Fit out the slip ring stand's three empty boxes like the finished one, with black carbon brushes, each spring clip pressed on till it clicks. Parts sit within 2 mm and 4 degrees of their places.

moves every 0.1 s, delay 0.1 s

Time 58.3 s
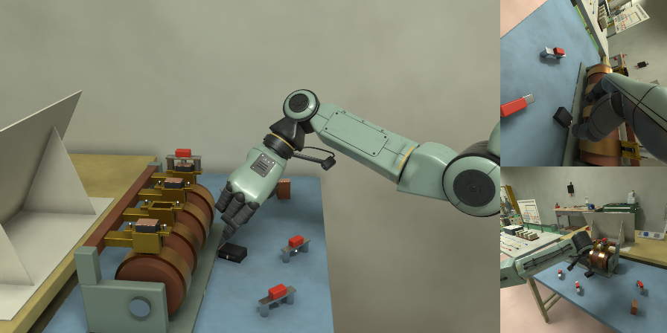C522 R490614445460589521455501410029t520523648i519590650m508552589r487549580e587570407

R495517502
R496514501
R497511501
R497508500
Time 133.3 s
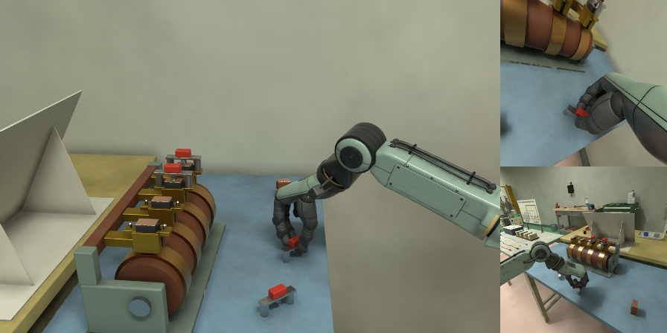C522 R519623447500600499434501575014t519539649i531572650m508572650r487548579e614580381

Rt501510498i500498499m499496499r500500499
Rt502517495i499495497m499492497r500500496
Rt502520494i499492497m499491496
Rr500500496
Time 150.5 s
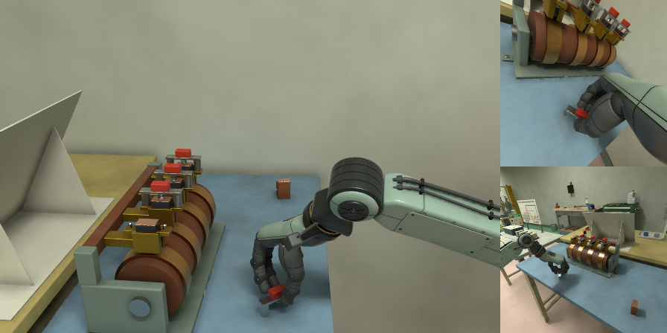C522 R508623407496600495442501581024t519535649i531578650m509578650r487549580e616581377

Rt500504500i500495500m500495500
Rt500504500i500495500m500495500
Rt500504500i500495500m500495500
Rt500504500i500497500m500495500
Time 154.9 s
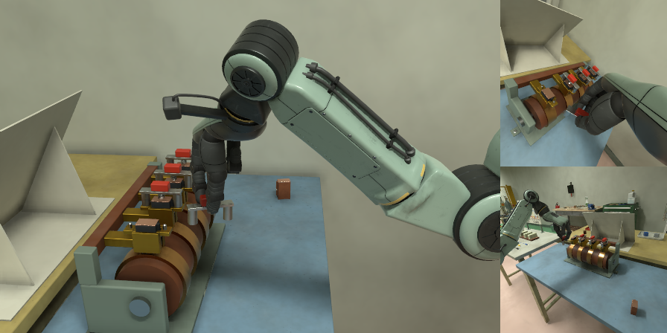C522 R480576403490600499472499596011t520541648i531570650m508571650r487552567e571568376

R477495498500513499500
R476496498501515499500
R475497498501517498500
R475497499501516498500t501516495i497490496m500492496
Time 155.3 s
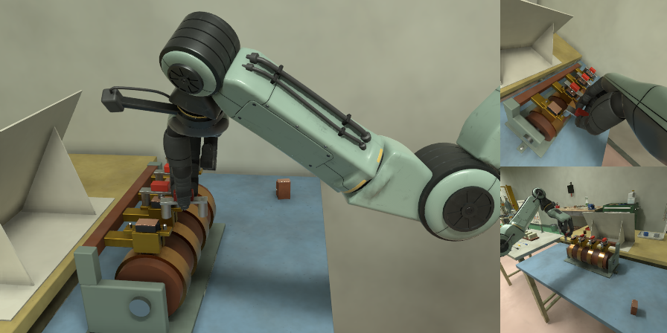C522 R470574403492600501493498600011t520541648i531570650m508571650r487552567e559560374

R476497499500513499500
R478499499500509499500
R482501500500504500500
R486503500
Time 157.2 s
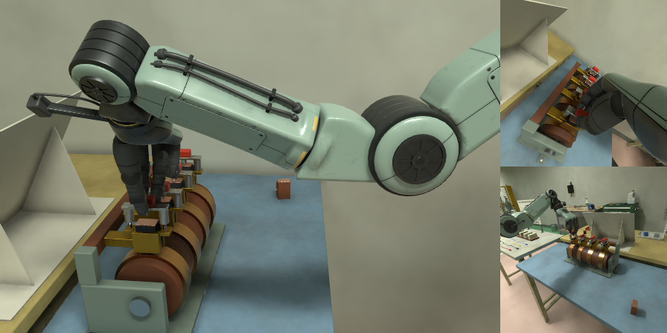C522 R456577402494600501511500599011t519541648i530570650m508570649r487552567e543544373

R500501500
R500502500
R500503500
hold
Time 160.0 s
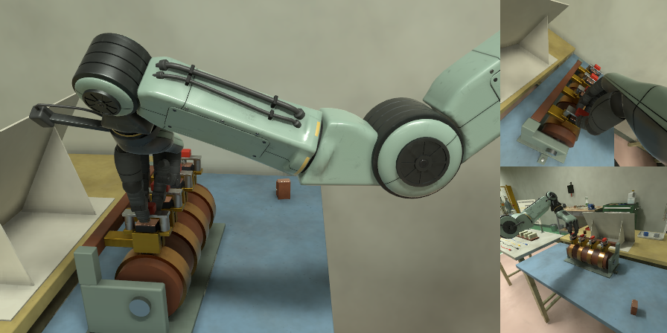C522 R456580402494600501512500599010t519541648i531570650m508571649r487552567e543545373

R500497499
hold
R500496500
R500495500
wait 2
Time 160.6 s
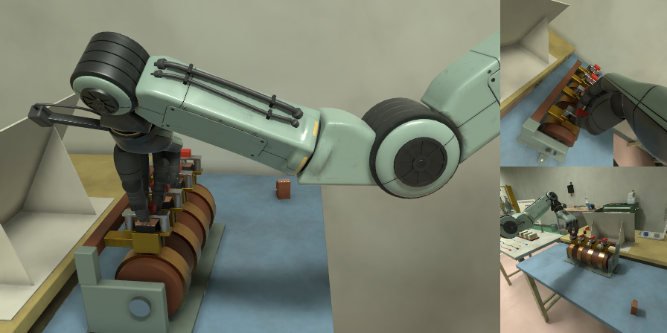C522 R456580402495600501511500599010t519541648i531570650m508571650r487552567e543545373

hold
Rt502512497i499493498m500494498
Rt500501500i500499500m500499500
Rt500499500i500501500m500501500
hold
Rt500500499i500501499m500501499
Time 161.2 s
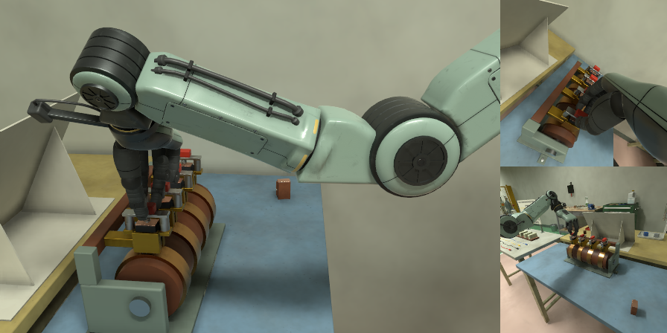C522 R456578402494600501511500599013t518539649i531571650m508572650r487552567e543544373

Rt500499499m500501499
Rt500495500i500505500m500505500r500500501
Rt501492500i500510500m500508500r500498506
Rt501494500i500508500r500496508
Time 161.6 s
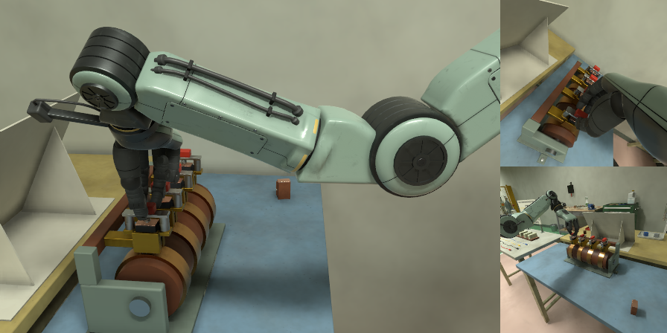C522 R456578402494600501511500599020t518536648i531575650m508575650r487552567e543544373

Rt501497500r500498509
Rr500499507
hold
hold
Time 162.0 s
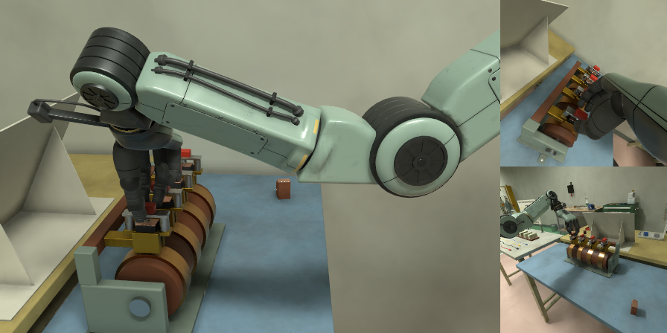C522 R456578402494600501511500599030t519532648i531581650m508581650r487548577e543544373

Rr500500501
hold
Rr500500501
hold
R500498500t500495500i500504500m500504500
R500495500501499501500t500492500i500508500m500508500
R501491500501498501500t500489500i500511500m500511500
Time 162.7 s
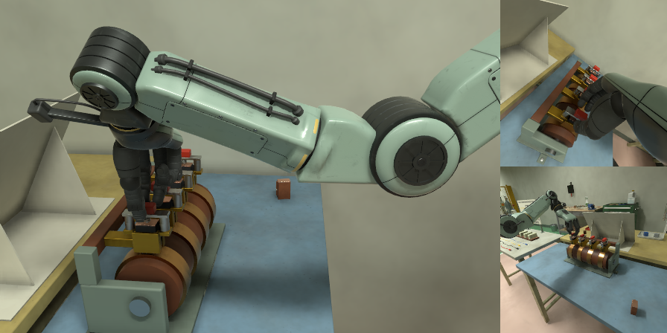C522 R456578402494600501511499599034t519530648i531583650m508583650r487548580e543544373

R501489499501497501500t500488500i500511500m500511500
R502487500501495501500t500488500i500511500m500511500
R503487500501492501500t500488500i500511500m500511500
R505488501500490500500t500489500i500511500m500511500
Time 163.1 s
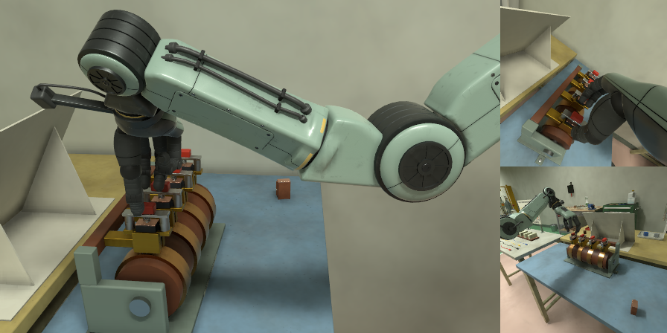C522 R456573402492600502505498600062t519515648i531597650m508597650r487548580e544546373

R507490503500489500500t500489500i500511500m500511500
R509491505500487500500t500489500i500511500m500511500
R512493505500486500500t500488500i499511500m500511500
R513493506500485500500t501488500i499511500m500511500
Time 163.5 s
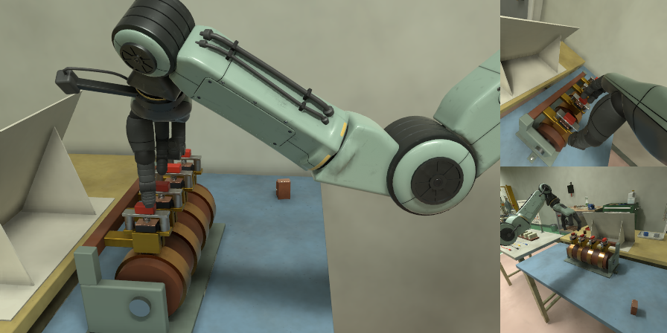C522 R460568403492600501486498599090t519502648i531611650m508611650r487548580e549551374

R514494507500485500500t501490500i500511500m500511500
R514494508500485500500t500491499i500508500m500510500
R514494508500485500500t500495499i500504499
R514493508500486500500
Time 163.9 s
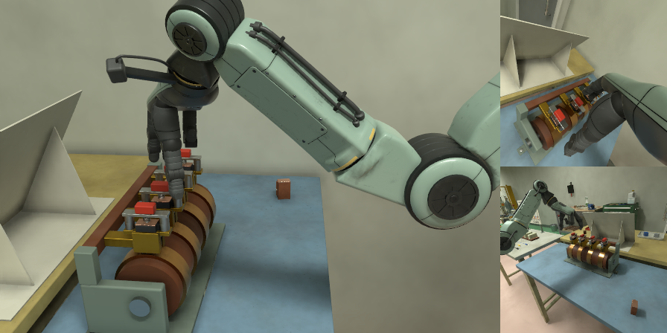C522 R466565407492600499463498593115t519488648i531624649m508624650r487548580e556557377

R514493508500486500500
R514492507500486499500
R514492507500487499500
R514492508500487499500
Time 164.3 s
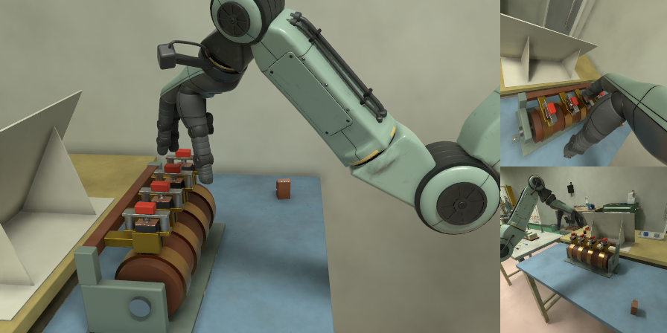C522 R472562410492600498444498583115t519487647i530620651m508626650r487548580e562562381

R514491508500487498500
R515490508500488498500
R516491509500488498500
R516491509501487498500
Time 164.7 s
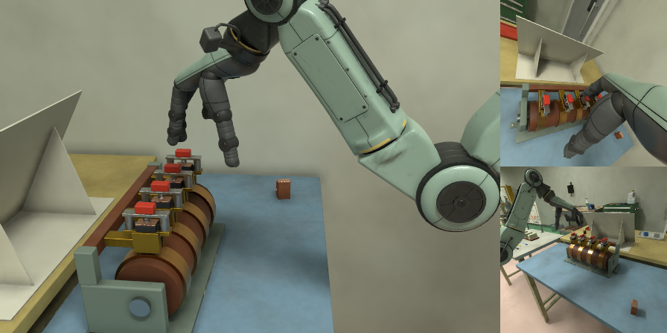C522 R478558413495600497431498572115t519487647i530620651m508626650r487548580e565563386

R515490509501487497500
R515491508500488497500
R513493508500490498500
R511495506501493498500
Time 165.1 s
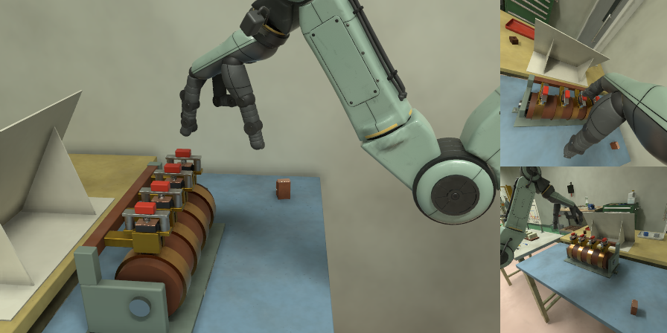C522 R486554417499600498417501555115t519487647i530620651m508626650r487548580e566563391

R508496504501495499500
R504497502500497499500
R502499501
hold
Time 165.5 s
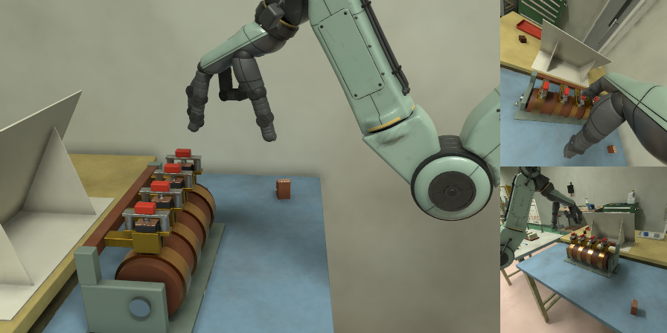C522 R489553419501600499413501549115t519487647i530620651m508626650r487548580e567563393

R500500500500500500500
hold
hold
hold
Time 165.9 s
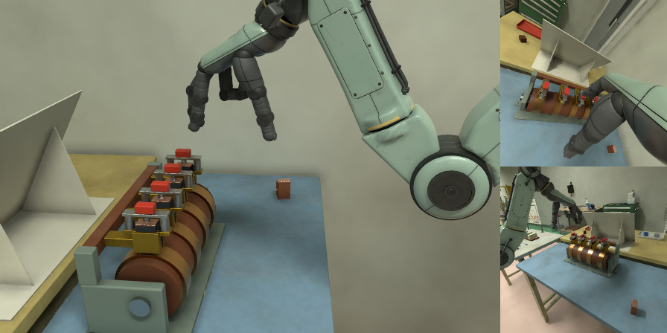C522 R489553419501600499413501549115t519487647i530620651m508626650r487548580e567563393

hold
hold
hold
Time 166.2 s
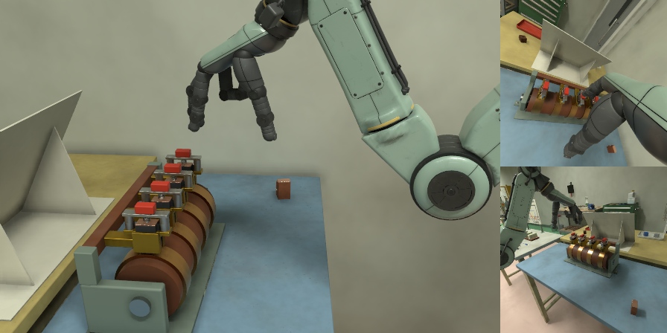C522 R489553419501600499413502549115t519487647i530620651m508626650r487548580e567563393

hold
hold
hold
hold
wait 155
done
